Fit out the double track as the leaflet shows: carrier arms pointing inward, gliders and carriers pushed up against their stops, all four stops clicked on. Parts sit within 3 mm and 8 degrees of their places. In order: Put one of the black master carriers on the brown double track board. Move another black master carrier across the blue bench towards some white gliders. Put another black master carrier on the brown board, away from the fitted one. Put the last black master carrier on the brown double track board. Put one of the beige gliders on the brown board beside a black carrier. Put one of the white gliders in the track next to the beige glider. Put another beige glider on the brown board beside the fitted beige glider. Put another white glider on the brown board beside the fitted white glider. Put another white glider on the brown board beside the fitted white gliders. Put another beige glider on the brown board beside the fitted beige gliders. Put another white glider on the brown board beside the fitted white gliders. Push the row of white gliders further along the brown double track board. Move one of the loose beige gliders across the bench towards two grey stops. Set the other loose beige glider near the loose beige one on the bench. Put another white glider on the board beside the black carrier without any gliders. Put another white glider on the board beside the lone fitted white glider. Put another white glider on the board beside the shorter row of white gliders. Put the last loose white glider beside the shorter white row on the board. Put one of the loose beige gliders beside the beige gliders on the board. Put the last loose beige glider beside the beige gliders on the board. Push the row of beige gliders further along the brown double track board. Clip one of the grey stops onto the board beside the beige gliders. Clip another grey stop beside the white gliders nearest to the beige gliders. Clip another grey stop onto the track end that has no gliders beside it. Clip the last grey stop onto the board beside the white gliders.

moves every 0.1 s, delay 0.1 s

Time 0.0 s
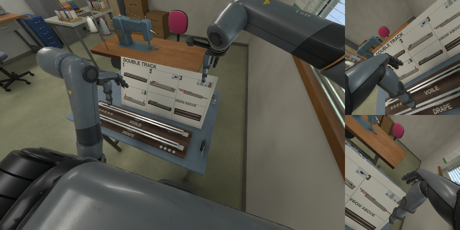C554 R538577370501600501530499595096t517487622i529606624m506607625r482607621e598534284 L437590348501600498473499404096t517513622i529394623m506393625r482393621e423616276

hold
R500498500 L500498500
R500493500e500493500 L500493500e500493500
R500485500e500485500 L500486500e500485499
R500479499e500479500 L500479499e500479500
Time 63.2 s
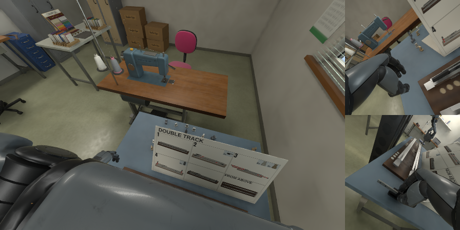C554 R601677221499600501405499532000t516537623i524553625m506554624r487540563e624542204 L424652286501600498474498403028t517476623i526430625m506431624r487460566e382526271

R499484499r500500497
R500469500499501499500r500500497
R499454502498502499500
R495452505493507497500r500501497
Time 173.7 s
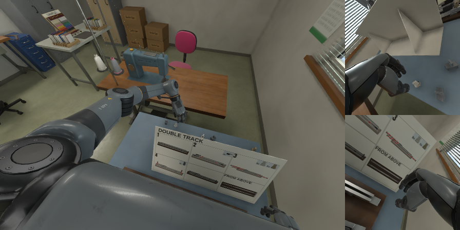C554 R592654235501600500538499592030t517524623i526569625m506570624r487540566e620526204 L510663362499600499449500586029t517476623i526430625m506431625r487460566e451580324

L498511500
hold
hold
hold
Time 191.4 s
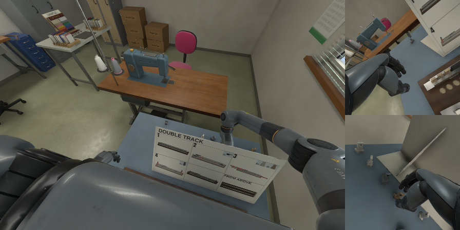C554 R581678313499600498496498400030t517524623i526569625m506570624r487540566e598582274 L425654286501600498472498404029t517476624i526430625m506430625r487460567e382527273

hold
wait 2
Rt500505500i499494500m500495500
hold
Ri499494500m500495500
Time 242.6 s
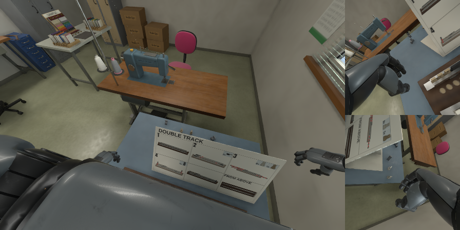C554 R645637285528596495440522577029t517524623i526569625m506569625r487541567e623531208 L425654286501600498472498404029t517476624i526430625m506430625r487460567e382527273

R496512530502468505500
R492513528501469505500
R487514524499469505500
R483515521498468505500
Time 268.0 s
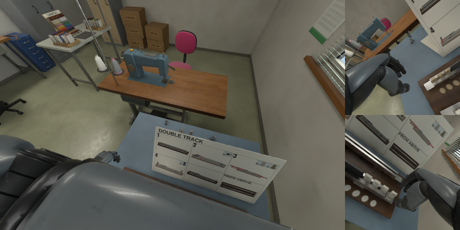C554 R581673218501600501531499595029t517524623i526569625m506569624r487540567e622552196 L425654286501600498472498404029t517476624i526430625m506430625r487460567e381527273

hold
hold
hold
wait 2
R499500501
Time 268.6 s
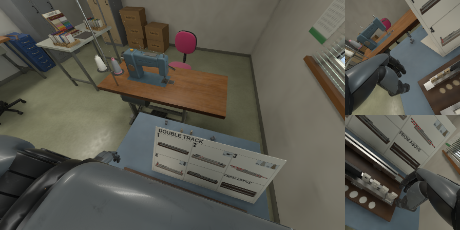C554 R581674219501600501531498595029t517524623i526569625m506569624r487540567e622553196 L425654286501600498472498404029t517476624i526430625m506430625r487460567e381527273

R497500501
R495501501
R494501502
R495500502
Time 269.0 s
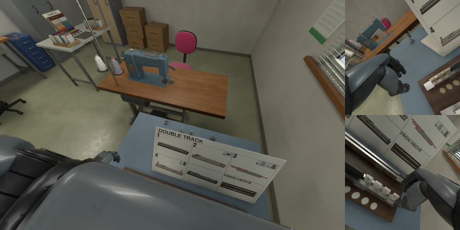C554 R580675219501600501531498595029t517524623i526569625m506569624r487540567e622554196 L425654286501600498472498404029t517476624i526430625m506430625r487460567e382527273

R495500502
R494500502
R494500502
R495500502
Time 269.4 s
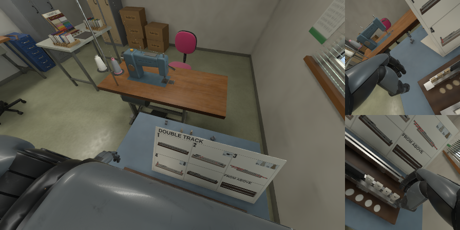C554 R577675220501600501531498595029t517524623i526569625m506569624r487540567e622556196 L425654286501600498472498404029t517476624i526430625m506430625r487460567e382527273

R495500501
R495500501
R494500501
R495500501
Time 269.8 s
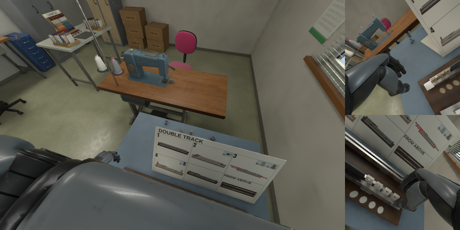C554 R575675221501600501531498595029t517524623i526569625m506569624r487540567e622557195 L425654286501600498472498404029t517476624i526430625m506430625r487460567e382527273

hold
hold
hold
R502492500 L505501509499502499500
R504482500 L512502519498504499500
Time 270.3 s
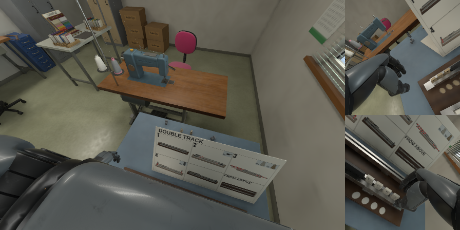C554 R574675221501600501531498595029t517524623i526569625m506569624r487540567e622558195 L425654286501600498472498404029t517476624i526430625m506430625r487460567e382527273

R507470500 L520503532497506498500
R512462503 L528504542496509498500
R521467515 L535504548497514498500
R528477528 L539503550499517497500
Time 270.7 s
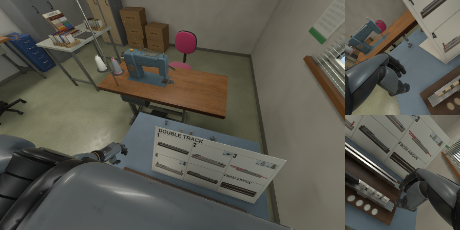C554 R578663221502600501531499595029t517524623i526569625m506569624r487540567e622544197 L433655299503600493463495407029t517476624i526430625m506430625r487460567e381530275

R528486530 L541502550501520497500
R524490526 L542501550503523498500
R517493518 L541502549505525497500
R512496511500500500500 L541503550507526496500
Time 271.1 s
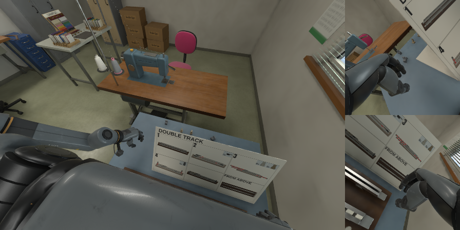C554 R590655234501600501531499595029t517524623i526569625m506569624r487540567e620528201 L453657323504600493434498425029t517476624i526430625m506430625r487460567e381546284

R506498505 L541504548506527496500
L544503546505528496500e516550522
L549502542504529496500e525550527
L553502536503530498500e536543535
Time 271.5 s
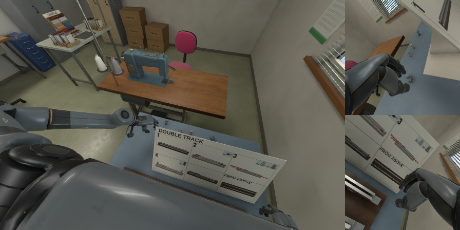C554 R592654236501600501531499595029t517524623i526569625m506569624r487540567e620526202 L470658342508600498411507454029t517476624i526430625m506430625r487460567e386561291

L559500526502531500500
L562499516502531503500
L563499506502530505500
L561500499502528507500
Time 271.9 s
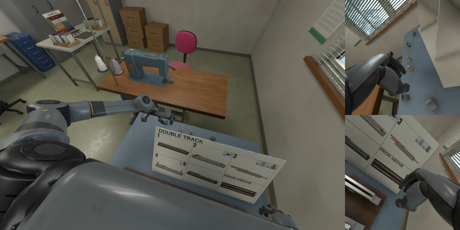C554 R592655236501600501531499595029t517524623i526569625m506569624r487540567e620527201 L495659353508600497400508498029t517476624i526430625m506430625r487460567e405577308

L549510497502522506500
L535519498502516504500
L517522499501508502500
L504517500
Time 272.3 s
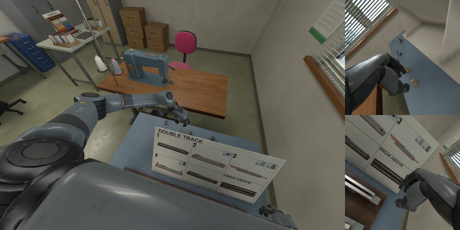C554 R592655236501600501531499595029t517524623i526569625m506569624r487540567e619527201 L516664353499600499405499532029t517476624i526430625m506430625r487460567e428581319

L498510500
L499503500
R500500500
hold
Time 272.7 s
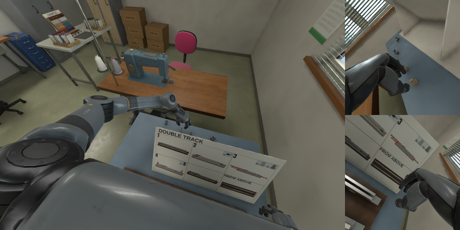C554 R592655236501600501531499595029t517524623i526569625m506569624r487540567e620527201 L517668353498600499406499534029t517476624i526430625m506430625r487460567e432584319

hold
hold
L499506498
L500513496
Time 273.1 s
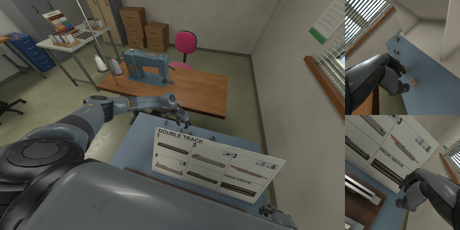C554 R592655236501600501531499595029t517524623i526569625m506569624r487540567e620527201 L517668353498600499406499534029t517476624i526430625m506430625r487460567e431584319

L500519495
L500520496
L499516497
L499510498
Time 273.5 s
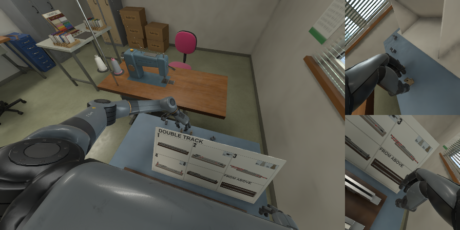C554 R592655236501600501531499595029t517524623i526569625m506569624r487540567e620527201 L517675351498600499406499534029t517476624i526430625m506430625r487460567e434588317

L500505499
hold
hold
hold
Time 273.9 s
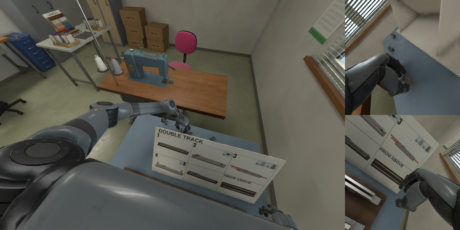C554 R592655236501600501531499595029t517524623i526569625m506569624r487540567e620527201 L517678351498600499406499534029t517476624i526430625m506430625r487460567e435589316

hold
Lt500495500i499506500m500506500
hold
Lt500495500i499507500m500506500
Lt500495500i499507500m500506500
Lt500496500i499507500m500506500
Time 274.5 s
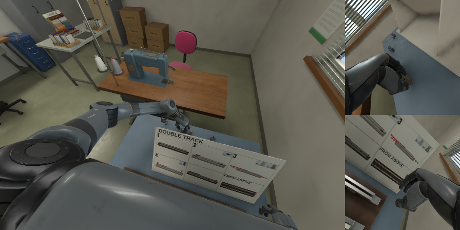C554 R592655236501600501531499595029t517524623i526569625m506569624r487540567e620527201 L517678351498600499406499534017t517471624i525437625m506436625r487460567e435589316

Lt500495500i499507500m500506500
Lt500495500i499507500m500506500
Lt500495500i499506499m500506499
Lt500495500m500506499
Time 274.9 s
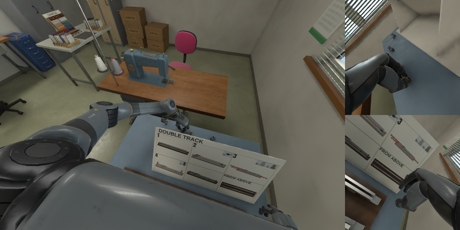C554 R592655236501600501531499595029t517524623i526569625m506569624r487540567e620527201 L517678351498600499406499534006t517466624i524444626m506443625r487460567e435589316

Lt500497499i500504499m500502499
Lt501492497i500505498m500502498r500500498
Lt501488495i499508497m500504497r500500497
L500494500t502486495i499508497m500505497
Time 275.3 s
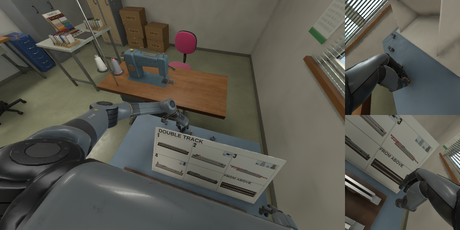C554 R592655236501600501531499595029t517524623i526569625m506569624r487540567e620527201 L517678351498600499406499534001t517464624i524447625m506446624r487460566e435589316

L500484500r500500497
L499469500i499509497r500500497
L498456499500499499500m500504499
L485455496498493498500r500500497
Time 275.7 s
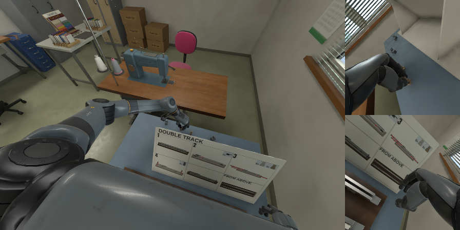C554 R592655236501600501531499595029t517524623i526569625m506569624r487540567e620527201 L516669351499600499406499533000t516462623i524447625m506447623r487460562e428582319

L463467491494483496500
L446482485491476494500
L438493479492473494500r500499497
L438499473494471496500
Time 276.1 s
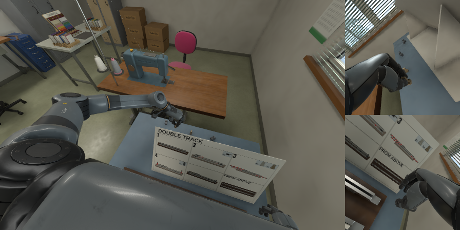C554 R592655236501600501531499595029t517524623i526569625m506569624r487540567e620527201 L500656346506600492400507507000t516462623i524447625m506448624r487460559e403574308

L441500466497471498500
L446498461499472501500
L448496458500471504500i499510496m500501500r500498499
L451496457500472505500
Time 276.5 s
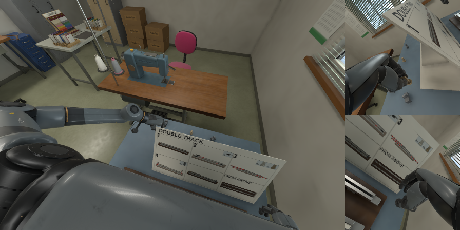C554 R592655236501600501531499595029t517524623i526569625m506569624r487540567e620527201 L475655332511599493407507465000t516462623i524447625m506449623r487458557e384558289

L452496457500473506500
L453497455500473507500
L454499452500471506500
L456501450500471505500
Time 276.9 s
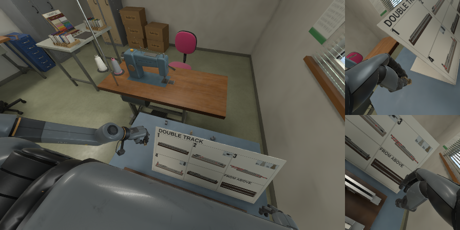C554 R592655236501600501531499595029t517524623i526569625m506569624r487540567e620527201 L457653315505600496425501434000t516462623i524447625m506449624r486457556e380543278

L458504447500470504500t504489497m500501499
L461507446502469502500
L465511446504468501500
L473518454504473500500
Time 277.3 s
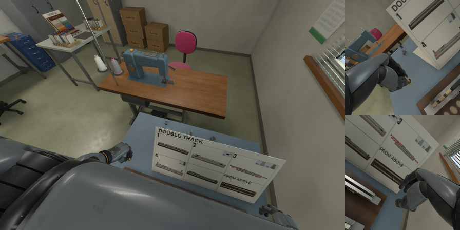C554 R592655236501600501531499595029t517524623i526569625m506569624r487540567e620527201 L437655290502600499466500406000t517461623i524446625m506449623r486457556e379536273

L483529468503482501500
L493533481501490501500
L499527492500496501500
L501517498
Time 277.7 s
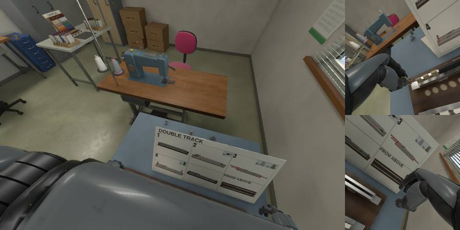C554 R592655236501600501531499595029t517524623i526569625m506569624r487540567e620527202 L432666279502600504489504401000t517461623i524446625m506449623r486457556e376552265

L501508500
Li499512495
hold
hold
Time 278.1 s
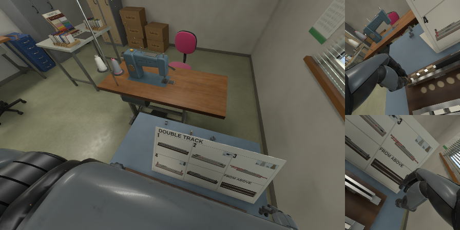C554 R592655236501600501531499595029t517524623i526569625m506569624r487540567e620527201 L432669278501600504489504401000t517461623i524446625m506449623r486457556e375554264

hold
L500500499500497500500
L501501499500491498500
L502502498501486497500
L502503498501484498500t504489496m500499500
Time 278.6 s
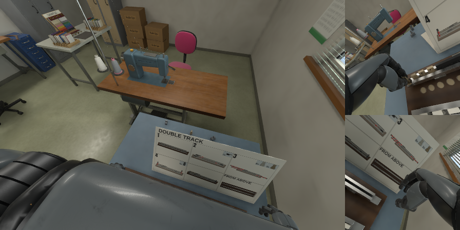C554 R592655236501600501531499595029t517524623i526569625m506569624r487540567e620527201 L432670278503600504498504400000t517461623i524446625m506449623r486457556e375557262

L502503498501487498500
L502502499500492499500
L502502500500496500500
hold
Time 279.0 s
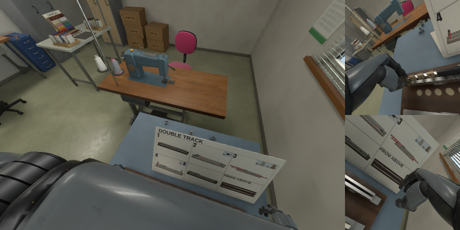C554 R592655236501600501531499595029t517524623i526569625m506569624r487540567e620527202 L433671277504600505514504401000t517461623i524446625m506448623r486457556e376561259

hold
Lt504492497i499509496m500501500
Lt501497499i500504499
Lt500501500i500499500m500499500
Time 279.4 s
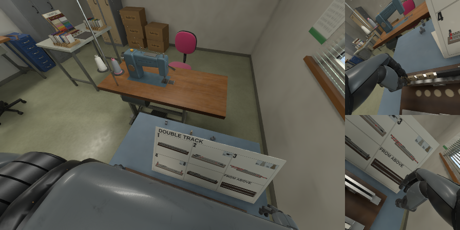C554 R592655236501600501531499595029t517524623i526569625m506569624r487540567e620527201 L433671277504600505515505401000t517462623i524446625m506449624r486457556e376561259

Lt500501500i500499500m500498500
Lt500502500i500498500m500497500
Lt500502500i500498500m500497500
Lt500505500i501494499m500494500r500501501
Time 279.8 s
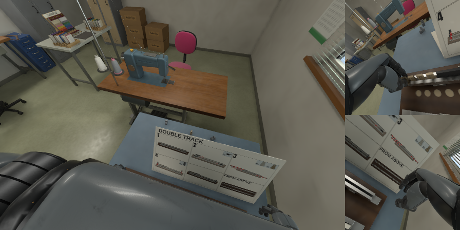C554 R592655236501600501531499595029t517524623i526569625m506569624r487540567e620527201 L433671277504600505515505401002t516463623i524444626m506446623r486457556e376561259

Lt500511500i501488499m500488501r500501505
Lt500512501i501487500m500487501
Lt500508501i501491500m500490501r500501505
Lr500501505
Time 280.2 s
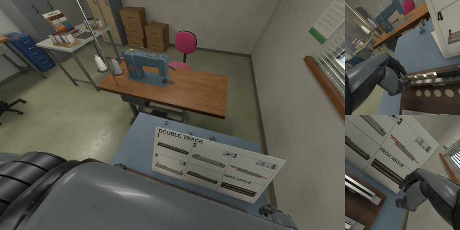C554 R592655236501600501531499595029t517524623i526569625m506569624r487540567e620527201 L433671277504600505515505401027t516475624i526431625m506433624r487458561e376561259

hold
Lm500499500r500501504
Lt501500500
L500500500500501500500
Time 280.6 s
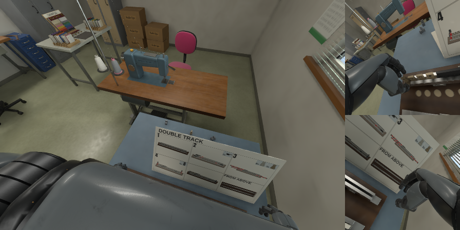C554 R592655236501600501531499595029t517524623i526569625m506569624r487540567e620527201 L433671277504600505515505401029t516476624i526430625m506431625r487459566e376561259

L497500501499507500500i500501500
L493500503498514501500
L490500504497521502500
L489501506496525502500
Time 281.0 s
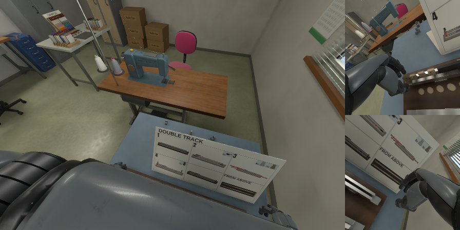C554 R592655236501600501531499595029t517524623i526569625m506569624r487540567e620527202 L431671278503600503501503400029t517476624i526431625m506430625r487460567e375558261

L493503511497522502500
L498506516498515502500
L501506515499508501500
L502506511
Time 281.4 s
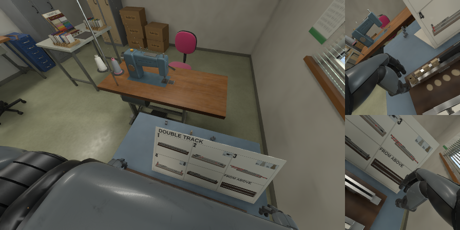C554 R592655236501600501531499595029t517524623i526569625m506569624r487540567e620527201 L429673284500600499472499404029t517476624i526431625m506430625r487460567e376551267

hold
L501501502
hold
L500500500
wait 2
L501500499
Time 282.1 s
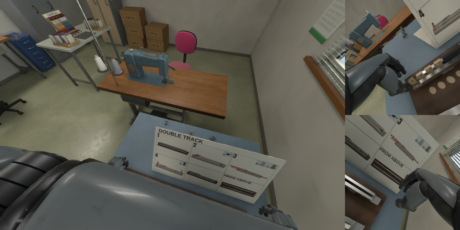C554 R592655236501600501531499595029t517524623i526569625m506569624r487540567e620527201 L430674285500600498472499404029t517476624i526431625m506430625r487460567e376552267

L503500499
L505500498
L506500498
L506501498
